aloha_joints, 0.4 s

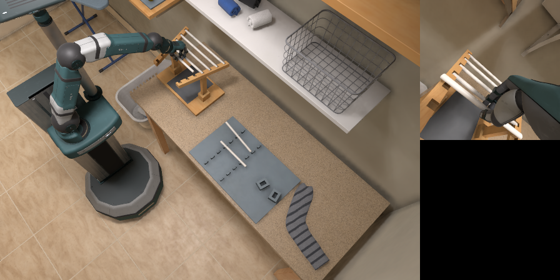R joints -86 24 97 23 -1, 83 608 277, 1 0 -100, 5 100 0, 8, tips 16 34 124, 22 56 126, 4 58 125. Torso joints 713. Base. Camera 980 88 1531, -33 25 -91, 65 76 -3
[-1.509, 0.413, 1.686, 0.400, -0.009, 0.08, 0.016, 0.034, 0.124, 0.022, 0.056, 0.126, 0.004, 0.058, 0.125, 0.713, 0.000, 0.000, 0.000]

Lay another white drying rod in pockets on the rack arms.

[-1.489, 0.429, 1.699, 0.369, -0.009, 0.00, 0.017, 0.043, 0.121, 0.021, 0.049, 0.124, 0.004, 0.057, 0.124, 0.713, 0.000, 0.000, -0.001]
